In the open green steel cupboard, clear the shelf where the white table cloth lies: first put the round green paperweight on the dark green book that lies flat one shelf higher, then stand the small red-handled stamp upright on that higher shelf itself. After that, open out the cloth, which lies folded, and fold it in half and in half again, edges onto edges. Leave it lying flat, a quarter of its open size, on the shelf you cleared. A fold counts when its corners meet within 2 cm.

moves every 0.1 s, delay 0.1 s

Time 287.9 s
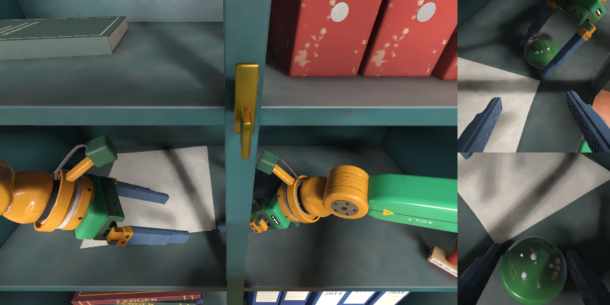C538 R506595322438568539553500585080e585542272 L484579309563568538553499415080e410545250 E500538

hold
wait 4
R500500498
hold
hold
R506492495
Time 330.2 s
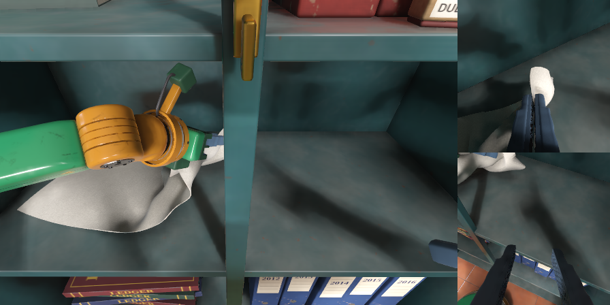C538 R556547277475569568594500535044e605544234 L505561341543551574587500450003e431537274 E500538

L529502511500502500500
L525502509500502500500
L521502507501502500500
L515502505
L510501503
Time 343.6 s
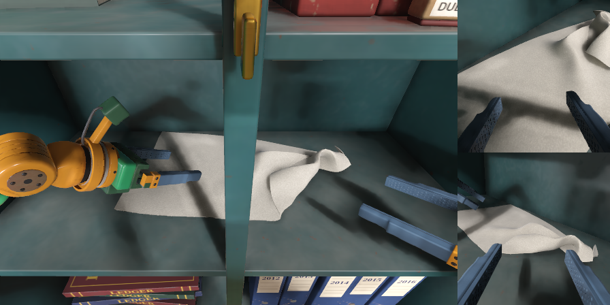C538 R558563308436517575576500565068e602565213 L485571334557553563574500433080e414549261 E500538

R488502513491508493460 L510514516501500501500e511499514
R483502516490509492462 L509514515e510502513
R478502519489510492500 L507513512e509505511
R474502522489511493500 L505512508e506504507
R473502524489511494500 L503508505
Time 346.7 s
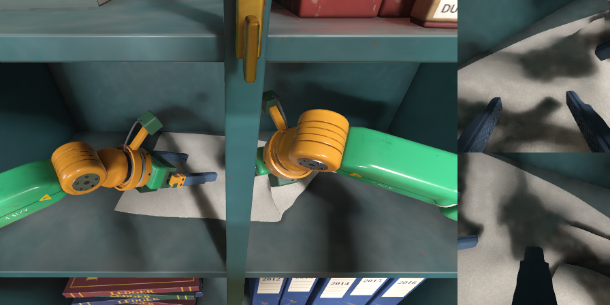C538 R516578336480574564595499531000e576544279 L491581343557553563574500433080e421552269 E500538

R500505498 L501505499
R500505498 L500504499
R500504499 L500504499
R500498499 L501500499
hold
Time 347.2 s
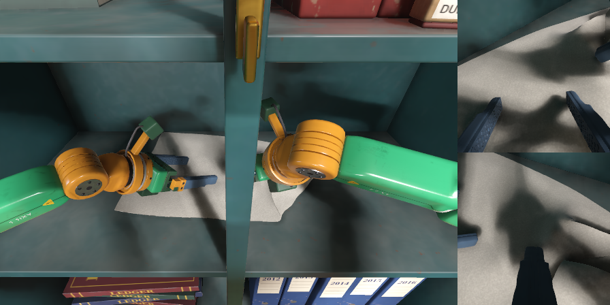C538 R516581336480574564595500531000e576546279 L491583343557552563574500433080e421553269 E500538

hold
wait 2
L500500499
R501501500
R501503500
R501504499
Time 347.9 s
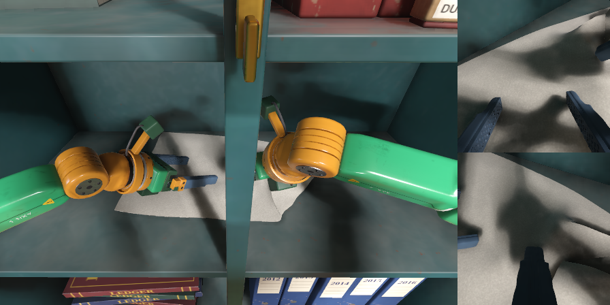C538 R516580336480574564595500531000e576545279 L491583343557553563574500433080e421553269 E500538

R500504499
R500504499
R500504499
R500504499
R500505499
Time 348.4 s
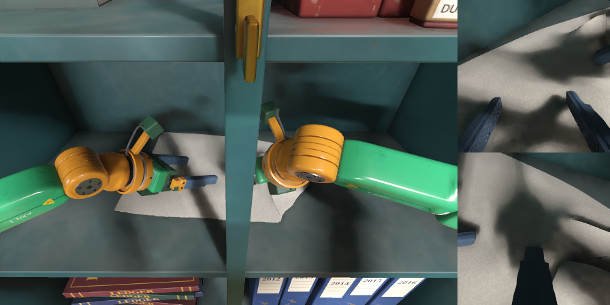C538 R516583336480574564595500531000e576547279 L491583343557553563574500433080e421553269 E500538

R500505499
R501504499
R500500499
hold
hold
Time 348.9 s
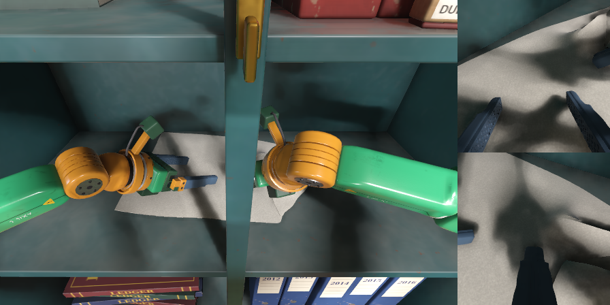C538 R516584336479574565595500531000e576548279 L491583343557553563574500433080e421553269 E500538

R501500499
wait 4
L500501499
L500502499
hold
hold
R508499498
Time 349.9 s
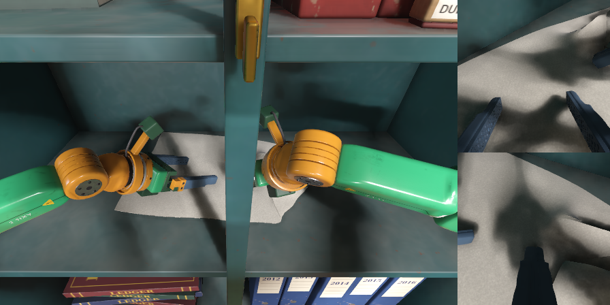C538 R516584336480574564595500531000e576547279 L491583343557553563574500433080e421553269 E500538

R516499496499500500500
R523499494499501500500 L501503499
R528499492
R531499491500502499500
R532500490 L500502500
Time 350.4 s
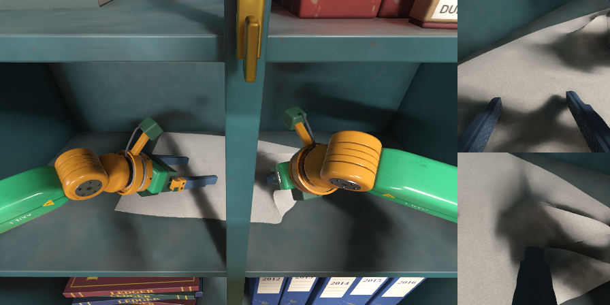C538 R527583333480574564595500530000e584548274 L491583343557552563574500433080e421553269 E500538

R531500489500502500500
R531500488499502500500
R531501487499502499500
R531501487499502499500
R530500486
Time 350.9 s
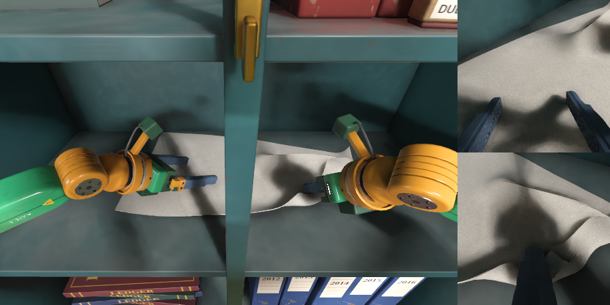C538 R544583327482574565596500527000e596550263 L491583343557552563574500433080e421553269 E500538

R530500486499502499500
R531501486
R531500486500502499500
R530500485
R530501485499502499500
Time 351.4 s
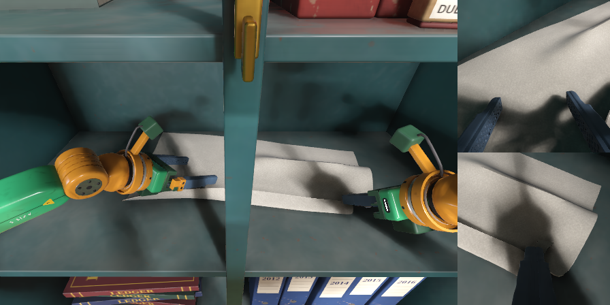C538 R560583320484574566597500524000e604552247 L491583343557552563574500433080e421553269 E500538

R530501486
R529500486
R526500487499501500500
R523501488
R518500491499501499500
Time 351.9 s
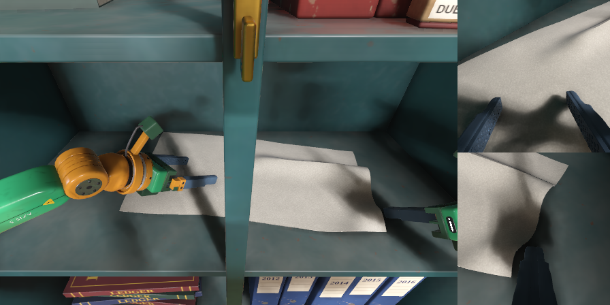C538 R576583314485574566598501522000e606554231 L491583343557552563574500433080e421553269 E500538

R512500493
R506500496
R502500499500501500500 L500503499
hold
L500502500
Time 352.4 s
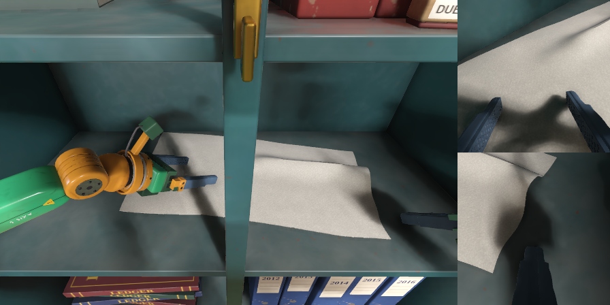C538 R580583311486574565598500521000e606554226 L491583343557552563574500433080e421553269 E500538

hold
hold
hold
R499500500
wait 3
R496493503500498500500
R492487508500496500500
R487486512499493500500
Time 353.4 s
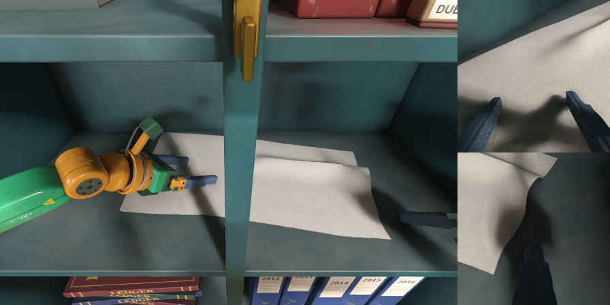C538 R580582312485574565598500522000e606554228 L491583343557553563574500433080e421553269 E500538

R483487515499490500500 L500503499
R479491517499488500500
R476495517499487499500
R477500514500488499500 L500502500
R480503511500489500500
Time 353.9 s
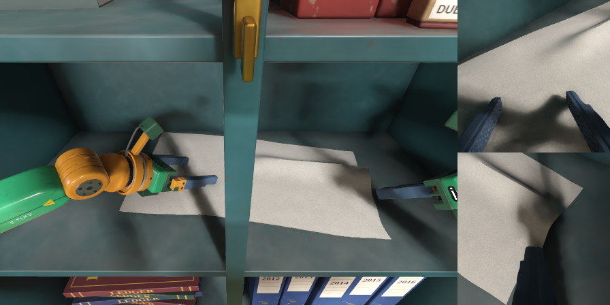C538 R570576320474576559591500540000e605552242 L491583343557552563575500433080e421553269 E500538

R483508507500492500500
R487511504500494500500e498499504
R492511501
R497509500
R499506499500499500500
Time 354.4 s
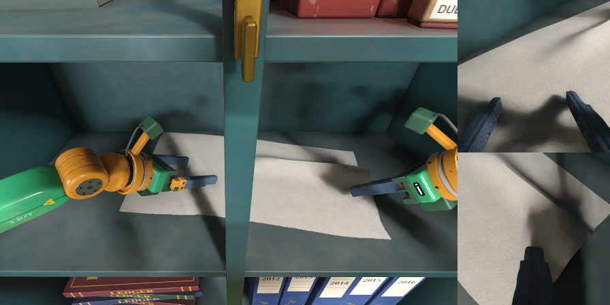C538 R562580324467577554585500553000e603551248 L491583343557553563574500433080e421553269 E500538

hold
hold
hold
R500501500
R500503500
R500504499
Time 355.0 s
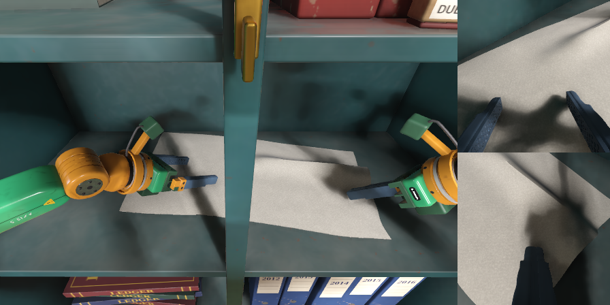C538 R562582324466577554585500553000e604552247 L491583343557553563574500433080e421553269 E500538

R500504499
R499505500
R499505500
R500500499
hold
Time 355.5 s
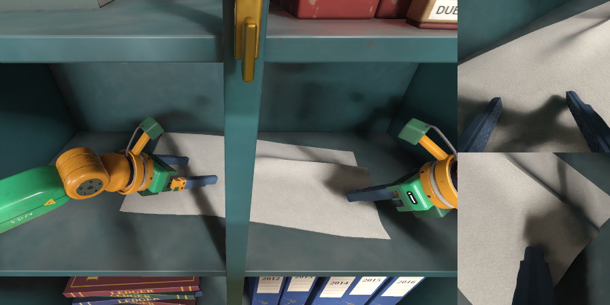C538 R562584324466576555585500553000e604552247 L491583343557553563574500433080e421553269 E500538

hold
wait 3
R499500498 L499502498
R499500492500501500500 L499502491500501501500
R499501484 L498502483500503501500
R499501478500502500500 L497501477500505501500
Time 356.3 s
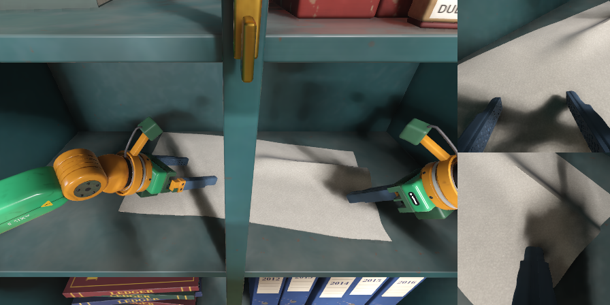C538 R562584322466577554585500553000e604552245 L491583341557553563574500433080e420553268 E500538

R499500476500502500500 L497501474500505500500
R499501475 L498501476500505500500
R499501475499501500500 L498501479499504501500
R500501477499502500500 L499501483499503501500
R500501480 L499501487500503500500
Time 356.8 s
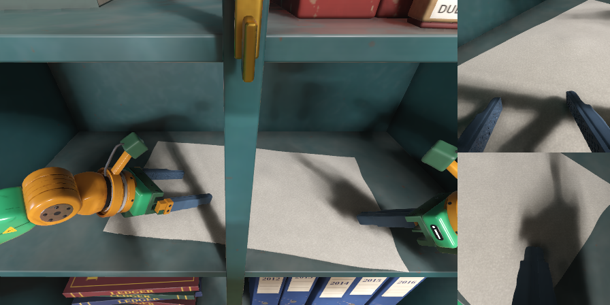C538 R562584311468576556586499550000e606553234 L490583331562552559569500428080e414554261 E500538

R500501484499501500500 L500501492
R499501489 L500501497
R500501494
hold
R500501499 L500501500500500501500
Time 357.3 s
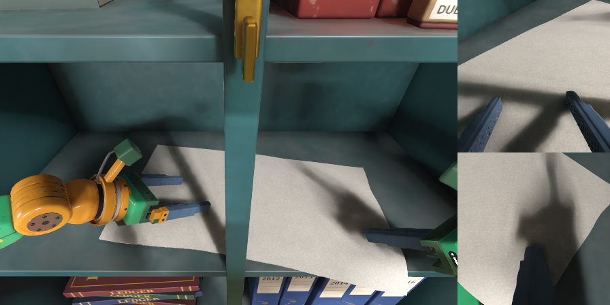C538 R562584303469576557588500548000e606554227 L490583326563552557567500426080e413554259 E500538

hold
hold
R501496499502497499540 L493494500499500501500
R501490498504494497540 L485489501498501502500
R502485497505492496540 L478488502498502504500
R502484495506490495540 L472492502497502504500
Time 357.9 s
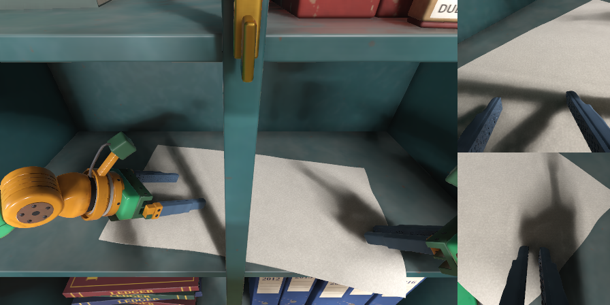C538 R562582302468575557585497552024e606554226 L486581327563554556567500426080e412553257 E500538

R503486494508488494538 L472497502497502504500
R503487493508487493500 L476501501497502504500
R504488492508486492500 L482504501
R504490492508486491500 L488505500499500501500
R504492492508487492500 L494504500
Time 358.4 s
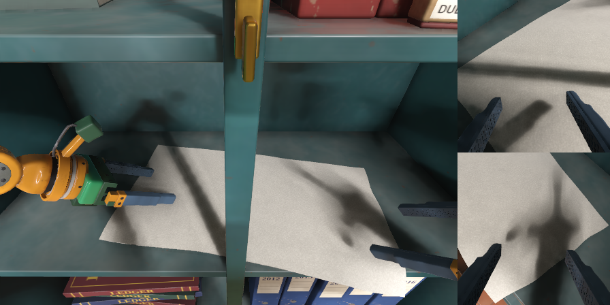C538 R564575299464571560572480566080e605555221 L474579328561561551564500423080e411552254 E500538

R504493491508487492500
R504494490508487491500
R504495490509487491500
R504496491509487491500
R504497490508487491500
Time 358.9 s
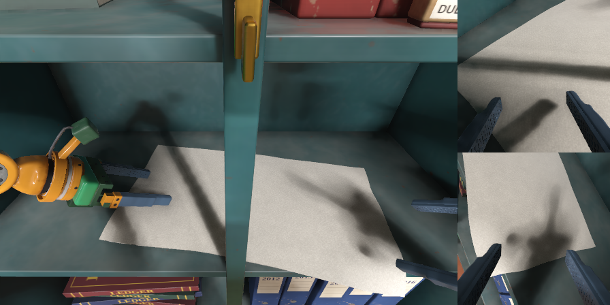C538 R566570294460566563546455577080e604557215 L472580328560562550564500423080e411553254 E500538

R503497490508488491500e497509494
R503498490508488491500
R504499490508488490500
R504499489509488490500
R503499489509487491500
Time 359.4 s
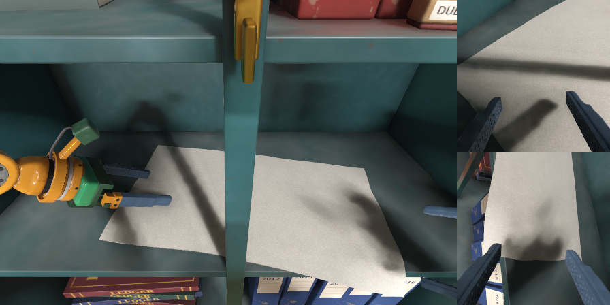C538 R569569290456563564519436575080e602562210 L472581328560562551564500423080e411553254 E500538

R503501490508488491500
R504502490509488490500
R503503489509488490500
R503505489508489491500
R503508489508489491500
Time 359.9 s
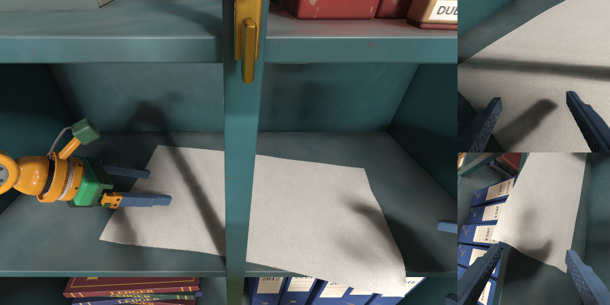C538 R571569284452559566490422562080e598567206 L472581328560562551564500423080e411553254 E500538

R502510490508490492500
R502513491506492493500
R501516493505493494500
R501519494504495495500
R501517495501497497500
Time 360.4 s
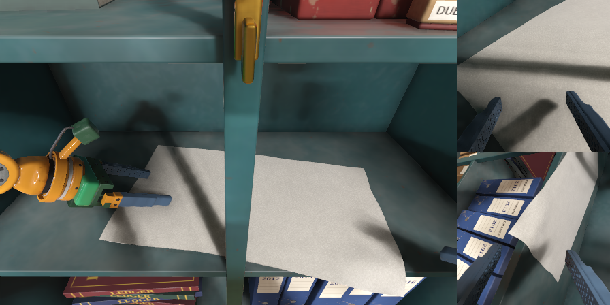C538 R572575280449555566469417546080e593574201 L472581328560562551564500423080e411553254 E500538

R500513497
R500507498500500499500
R500502499
hold
hold
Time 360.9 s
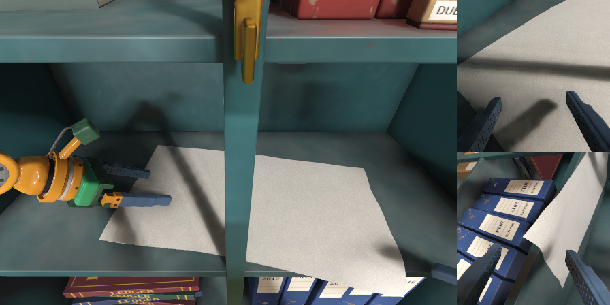C538 R572581279449555566466417543080e590577199 L472581328560562551564500423080e411553254 E500538

hold
hold
R500500499
R501500498
hold
R500500499
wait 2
R494506503499500500500
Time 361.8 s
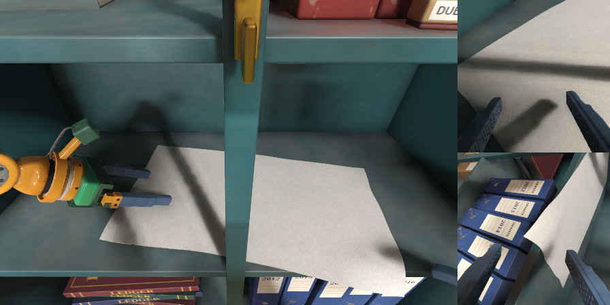C538 R573581279449555566466417544080e590577199 L472581328560562551564500423080e411553254 E500538

R489512508e500505503
R486511511
R485507512
R487504510
R491502506
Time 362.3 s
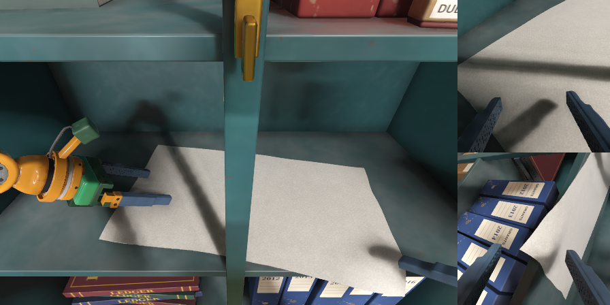C538 R566586284449556565466417544080e591578201 L472580328560562551564500423080e411553254 E500538

R495500503
hold
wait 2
R500500499500500500460
R500500499500500500460
R500500499500499500460
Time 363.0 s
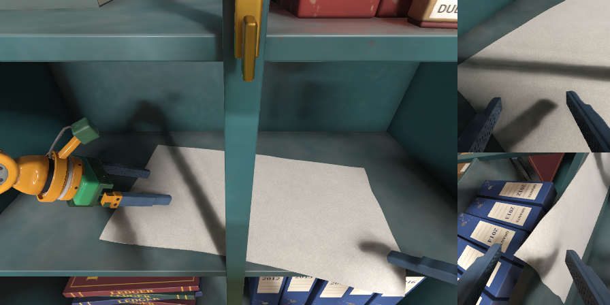C538 R564586286449556565466417544080e592577202 L472580328560562551564500423080e411553254 E500538

R500500499500500500460
R500500499500500500460
hold
hold
L500500499
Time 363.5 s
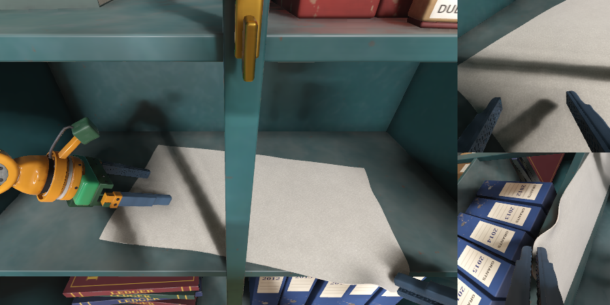C538 R564585286449556565466417544002e592577202 L472580328560562551564500423080e411553254 E500538

hold
hold
hold
hold
L509498501500501500500
L519496502
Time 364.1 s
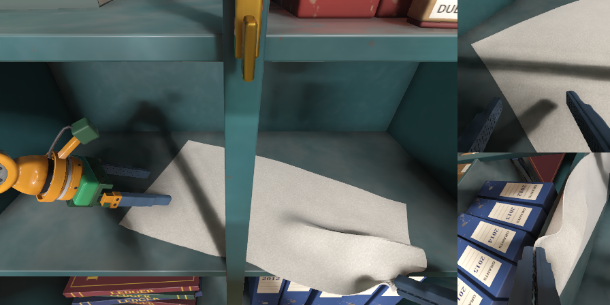C538 R564586285449556565466417545002e592577202 L472580328560562551564500423080e411553254 E500538

L528495502501502500500
L535496500
L541498499501502499500
L544499498501502499500e517494522
L544501497501502499500e518493521
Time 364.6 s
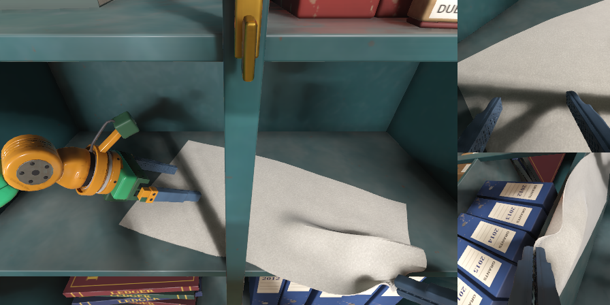C538 R564586285449556565466417545002e592577202 L486579329562562549562500422080e416551264 E500538

L543501496501502499500e521493521
L540502496501502498500
L534502496501502498500
L528502496501502499500
L523502497
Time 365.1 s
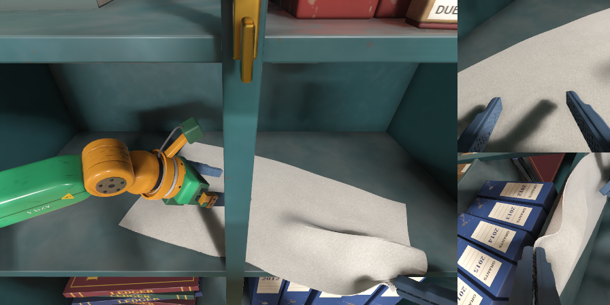C538 R564586286449556565466417544002e591577202 L511580327565560547559500419080e427548275 E500538

L518501498501501499500
L513501498
L506500498
hold
hold
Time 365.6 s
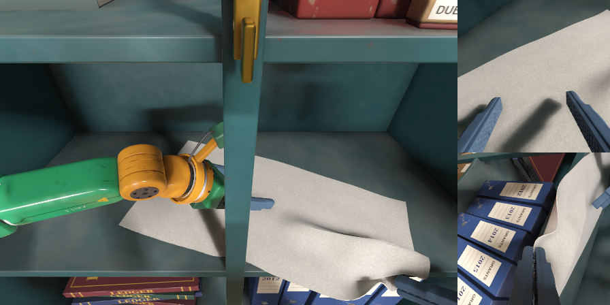C538 R564586285449556565466417544002e592577202 L520581326566559546558500418080e433548279 E500538

hold
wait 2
L498500500
hold
L498500499
hold
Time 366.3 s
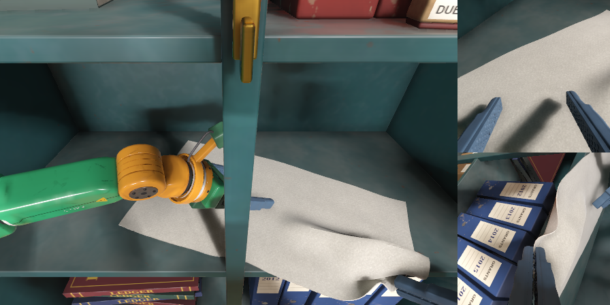C538 R564586285449556565466417544002e592577202 L520581326566559546557500418080e433548278 E500538

hold
hold
L499502499
L499504499
L499504499
L499504499
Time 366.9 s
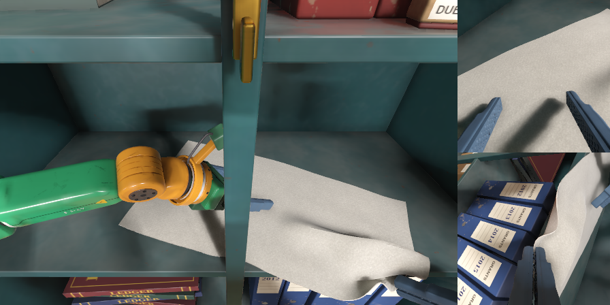C538 R564586285449556565466417544002e592577202 L519581326566559546557500418080e433549278 E500538

L500504499
L500504499
L499500499
hold
hold
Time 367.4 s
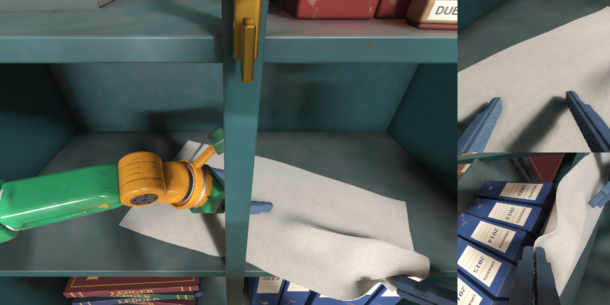C538 R564586286449556565466417544002e592577202 L519583326566559546557500418080e433550278 E500538

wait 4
L500501500
hold
R499498499 L497502500500499500500
R499496500 L494502501500498500500
R499495500 L492501502500497500500
R499495500 L490501502500496500500
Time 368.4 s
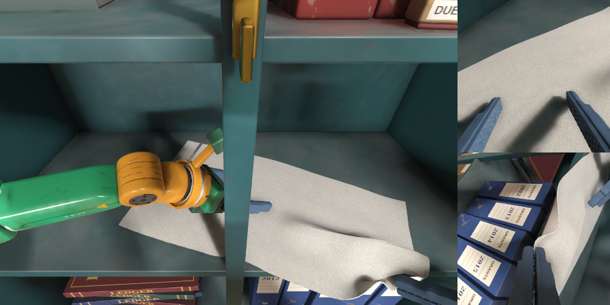C538 R564585286449556565466417545002e592577202 L519583327566559547558500419080e432550278 E500538

R499495500 L489501502500495501500
R499494500501500500500 L488501502500495501500
R499493499 L487501502501494501500
R499493500 L487501502501494500500
R498495502 L486501502500494500500
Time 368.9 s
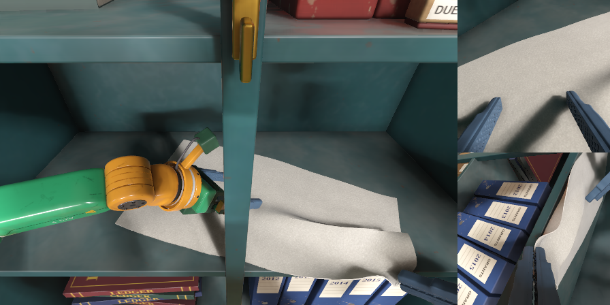C538 R564582286449556565466417544002e593576203 L513583328561559553565500424080e429550276 E500538

R497497504500499500500 L486501501500494501500
R496499507500498500500 L486501501500494501500
R496500510501497500500 L485501500500493501500
R495500511501497499500 L485501500500493501500
R495499511501497499500 L485501499500494501500
